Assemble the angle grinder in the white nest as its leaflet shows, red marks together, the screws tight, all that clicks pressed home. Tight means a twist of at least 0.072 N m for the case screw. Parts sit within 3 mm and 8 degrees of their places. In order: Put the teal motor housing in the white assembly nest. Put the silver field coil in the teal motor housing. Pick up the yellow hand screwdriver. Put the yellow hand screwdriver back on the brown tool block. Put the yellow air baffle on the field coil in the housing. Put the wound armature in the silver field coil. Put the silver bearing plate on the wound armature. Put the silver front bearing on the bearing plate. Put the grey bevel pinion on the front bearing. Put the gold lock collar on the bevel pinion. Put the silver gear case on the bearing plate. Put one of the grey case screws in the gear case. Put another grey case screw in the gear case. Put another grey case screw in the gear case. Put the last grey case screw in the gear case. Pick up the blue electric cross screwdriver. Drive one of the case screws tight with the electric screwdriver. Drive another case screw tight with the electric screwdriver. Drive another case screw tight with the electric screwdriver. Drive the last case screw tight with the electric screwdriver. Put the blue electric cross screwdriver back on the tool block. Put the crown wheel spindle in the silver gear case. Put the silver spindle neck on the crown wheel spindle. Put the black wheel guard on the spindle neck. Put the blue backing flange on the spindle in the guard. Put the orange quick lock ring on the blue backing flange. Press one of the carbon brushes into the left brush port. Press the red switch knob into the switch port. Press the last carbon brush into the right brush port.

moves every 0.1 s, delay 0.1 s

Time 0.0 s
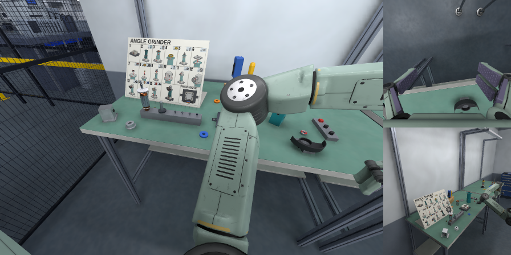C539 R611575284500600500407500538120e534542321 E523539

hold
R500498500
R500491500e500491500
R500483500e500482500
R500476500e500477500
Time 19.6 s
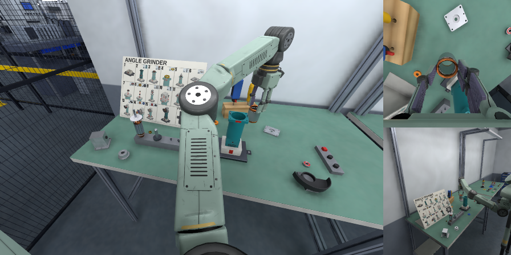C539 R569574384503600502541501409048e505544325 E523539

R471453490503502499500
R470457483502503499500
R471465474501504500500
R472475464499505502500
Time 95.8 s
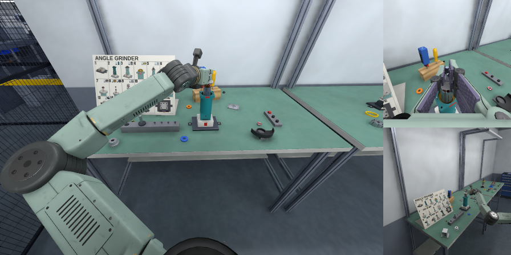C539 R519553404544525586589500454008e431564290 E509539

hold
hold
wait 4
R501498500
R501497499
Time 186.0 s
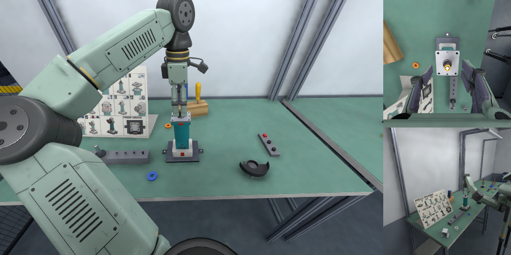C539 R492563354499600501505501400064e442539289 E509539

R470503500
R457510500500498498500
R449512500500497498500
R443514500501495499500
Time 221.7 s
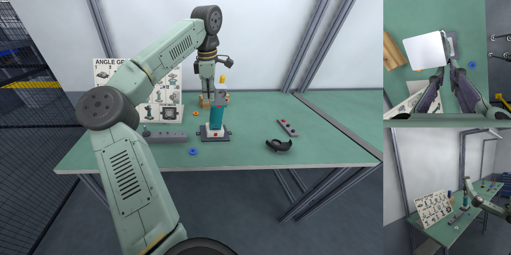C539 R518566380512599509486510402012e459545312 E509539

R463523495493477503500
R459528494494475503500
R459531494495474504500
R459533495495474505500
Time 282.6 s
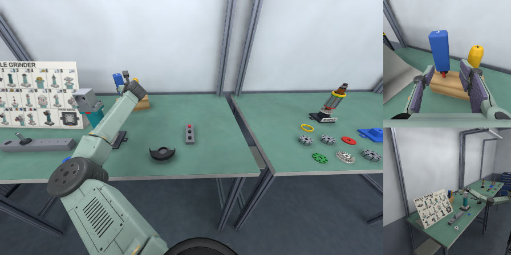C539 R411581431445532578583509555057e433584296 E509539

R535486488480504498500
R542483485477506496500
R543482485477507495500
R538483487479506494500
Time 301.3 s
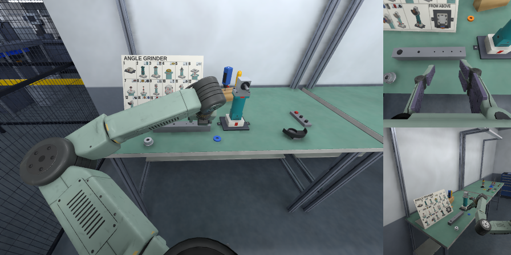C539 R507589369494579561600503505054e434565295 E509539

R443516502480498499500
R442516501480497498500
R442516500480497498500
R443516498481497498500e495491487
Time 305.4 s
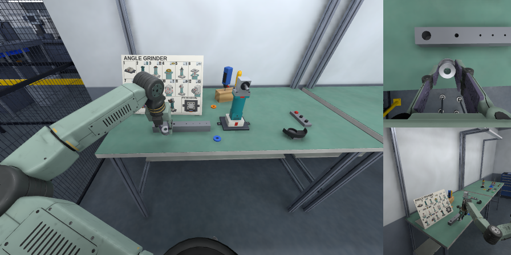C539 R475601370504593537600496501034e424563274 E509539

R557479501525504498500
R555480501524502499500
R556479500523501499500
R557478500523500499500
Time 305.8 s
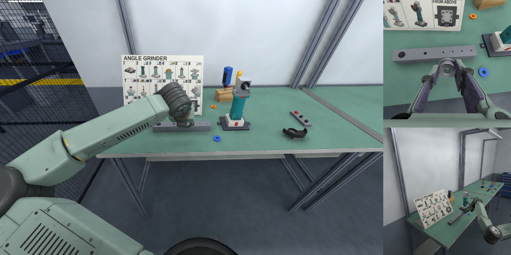C539 R499592371507574567600496494034e424563276 E509539

R556478501522499500500
R556478501522498500500
R553477502521497500500
R553476503521497500500
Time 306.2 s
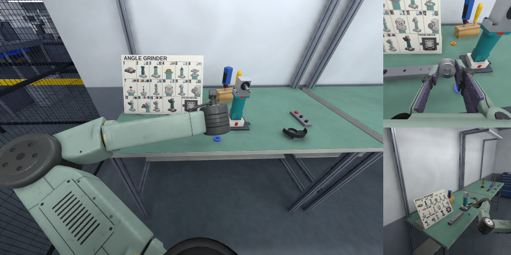C539 R524582372505547588600498495034e434557292 E509539

R553475504520497500500
R553474506520496500500
R549475507518496500500
R543477507516497500500
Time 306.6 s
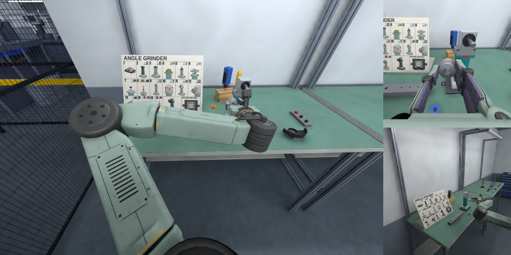C539 R547571375500518598600500500034e457550313 E509539

R532482509512497500500e542489516
R518490513507498500500
R507496512
hold
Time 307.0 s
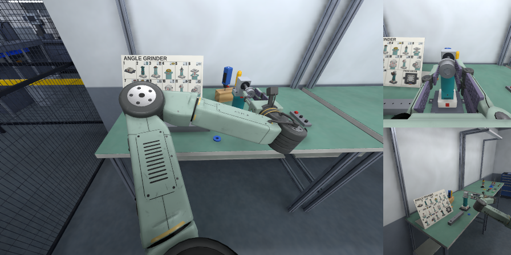C539 R561564379495500600600499505034e475546321 E509539

hold
hold
hold
R500500501501500501500
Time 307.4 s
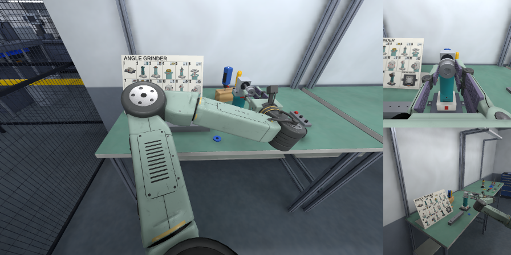C539 R562564380496500600600499504034e476546321 E509539

R500500500
R500500500502499500500
R500500500
hold
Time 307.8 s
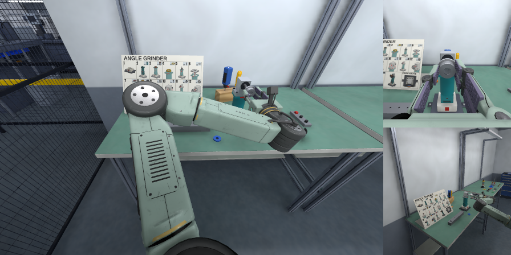C539 R562564381495498600600500505034e476546321 E509539

R500500502
R500500504
R500500506
R500500506
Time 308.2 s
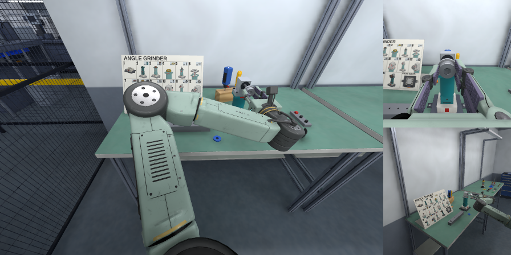C539 R562564382495498600600500505034e477546322 E509539

R500500506
R500500506
R500500506
R500500505
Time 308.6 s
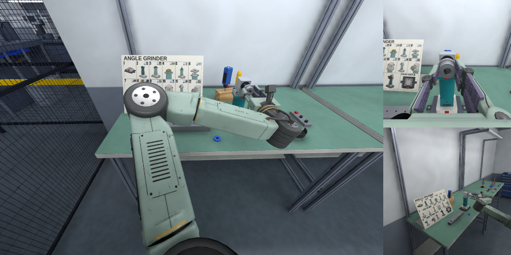C539 R562564385495498600600500505034e476547322 E509539

R499499505
R499499505
R500500506
R500500506
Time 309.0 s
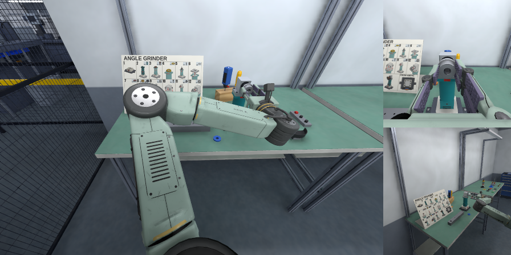C539 R562564387495498600600500505034e476547322 E509539

R500499506
R500499505
R499500505
R500500506
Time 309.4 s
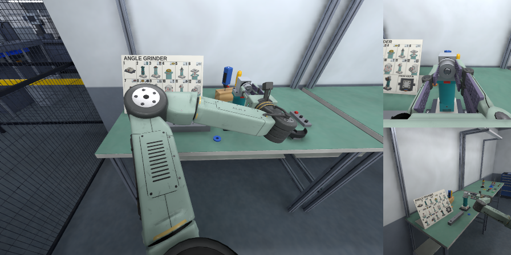C539 R561564390495498600600500505034e476548322 E509539

R500499506
R500499506
R500499505
R499500505
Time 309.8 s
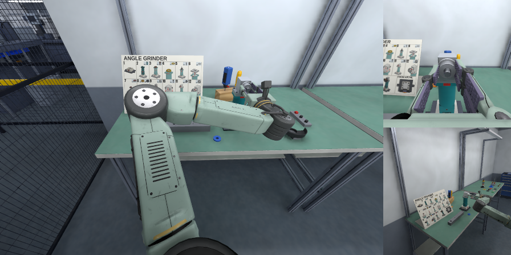C539 R561564392495498600600500505034e476548322 E509539

R499499506
R500499506e502497499
R500499506
R500500506
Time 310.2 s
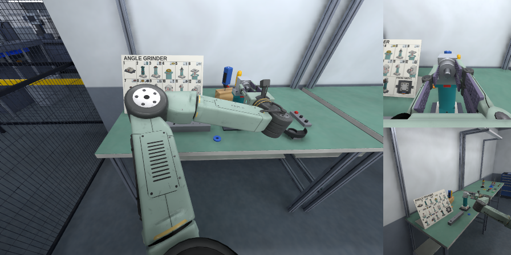C539 R561563394495498600600500505034e476548322 E509539

hold
R500500500
R500501500
hold
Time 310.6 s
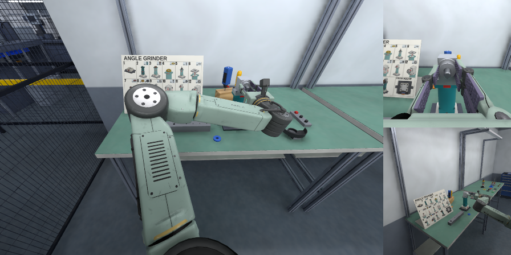C539 R561563395495498600600500505034e476548322 E509539

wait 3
R500501501500500500540
R500501501500500501540
R500501500500500501540
R500501500500500500540
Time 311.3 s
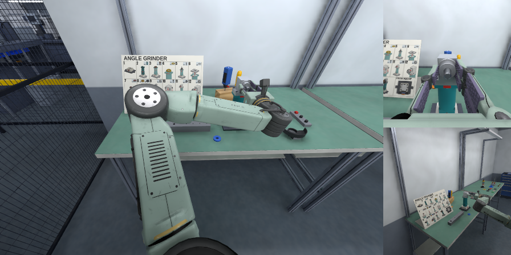C539 R561563395495498600600500505039e476548322 E509539

R500501500500500500540
R500500500500500500540
R500500500500500500536
hold
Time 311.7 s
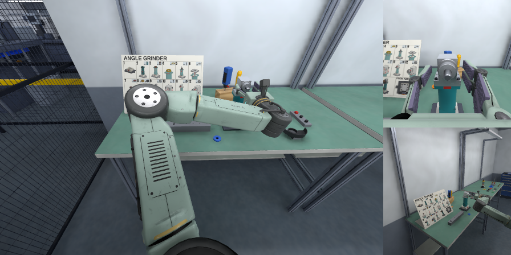C539 R561564395495498600600501505073e476548322 E509539

hold
hold
hold
hold
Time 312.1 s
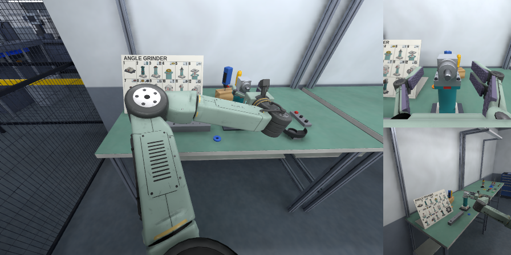C539 R561564395495498600600501505100e476548322 E509539

R500500498
R501500490
R501500481
R502501476499500500500
R504502477497500500500
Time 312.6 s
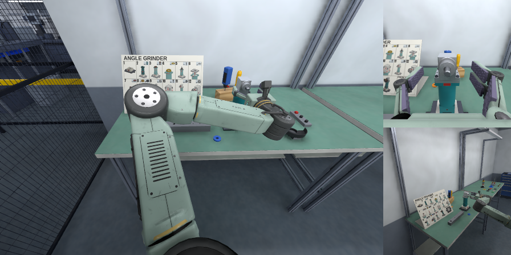C539 R562564390495498600600501505100e476547322 E509539

R510508483491500499500
R517515491485499499500
R522520493481499499500e520505509
R524521492479500499500
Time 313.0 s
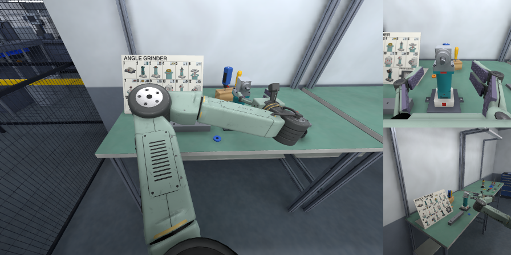C539 R566567383495511599600500505100e480548324 E509539

R526522490476500499500
R529526490473500499500
R531527489472500500500
R531527487471500500500
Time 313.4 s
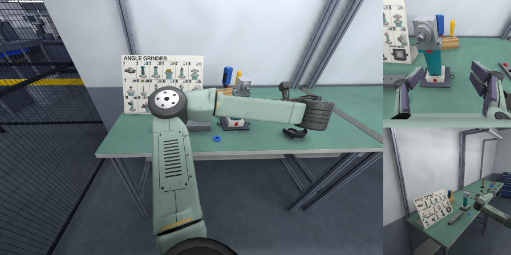C539 R577577379495545589600500506100e490552328 E509539

R530525486472499500500
R531526487471500500500
R532527487471500500500e535505501
R531527486471500500500e535505499
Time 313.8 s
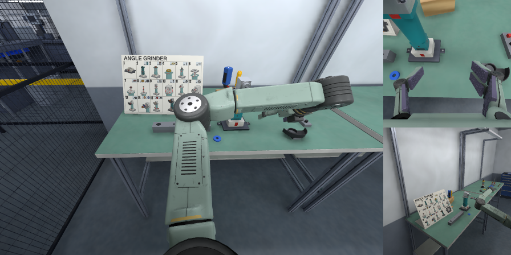C539 R591589374495578562600502506100e506559332 E509539

R530525486472500499500e535508499
R530526487472500498500e534510497
R529525488473500497500
R527522489476499496500
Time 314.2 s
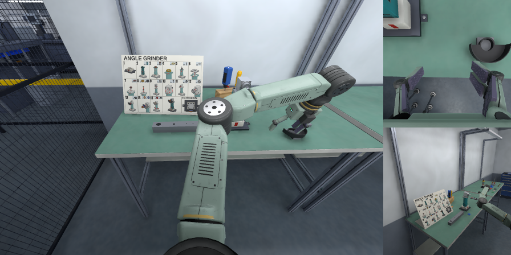C539 R604601368496597523600503505100e522561331 E509539

R516515493485499498500
R505505498495500499500
R500500500
hold
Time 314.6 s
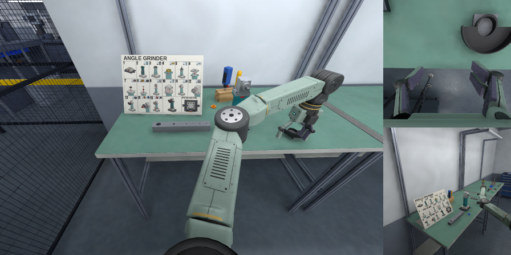C539 R612607365499600499600501505100e532566330 E509539

hold
B507495500
R500499500 B519486500
B532477500
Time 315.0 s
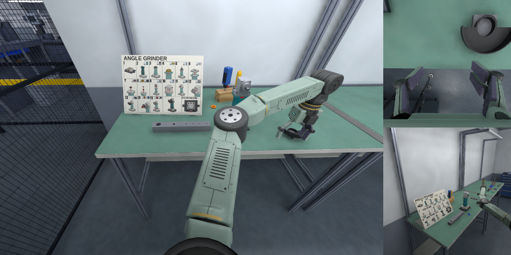C539 R612607365499600500600501505100e532567331 E509539

B540472500
B541471500
B536474500
B525481500
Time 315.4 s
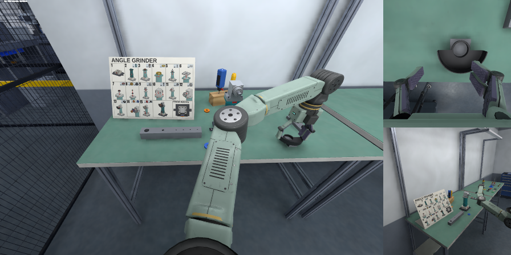C539 R612607365499600500600501505100e532566330 E509539

B512491500
hold
hold
hold
